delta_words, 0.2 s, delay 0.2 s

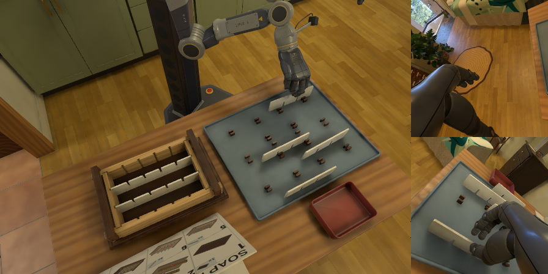R 257 680 578, 3 100 -8, 39 -8 -92, 12, tips 15 33 124, 24 60 126, 6 60 125, -10 40 66, -21 39 59. L 393 493 789, 0 100 0, -83 0 55, 96, tips 15 12 123, 21 -106 124, 4 -106 125, -13 -107 122, -28 -104 102. Base. Camera 759, -4 86 51, 100 5 0

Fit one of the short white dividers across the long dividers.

R left 1 down 4 near 1t500499500i500500500m500500500r500500500l500500500 L right 0 tipaway 0 B500500500
